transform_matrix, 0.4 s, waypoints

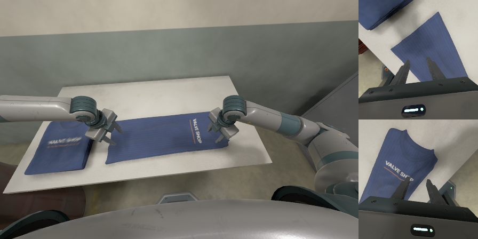R 435 -209 954, 14 2 -99, -88 -46 -13, 57. L 465 277 955, 11 -3 -99, 91 -41 11, 58. Base. Head -5 55. Camera 127 -6 1560, 57 -5 -82, -9 -100 0
right matrix: 0.460 -0.877 0.137 0.435 -0.887 -0.462 0.022 -0.209 0.044 -0.132 -0.990 0.954; gripper: 0.057
left matrix: 0.406 0.908 0.105 0.465 0.914 -0.406 -0.030 0.277 0.016 0.108 -0.994 0.955; gripper: 0.058
base: 0.000 0.000 0.000
head: -0.089 0.960

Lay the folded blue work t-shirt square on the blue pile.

right matrix: 0.852 -0.515 0.095 0.455 -0.519 -0.855 0.023 -0.107 0.069 -0.069 -0.995 0.943; gripper: 0.060
left matrix: 0.813 0.582 0.026 0.538 0.582 -0.812 -0.039 0.181 -0.002 0.047 -0.999 0.946; gripper: 0.060
head: -0.091 0.959
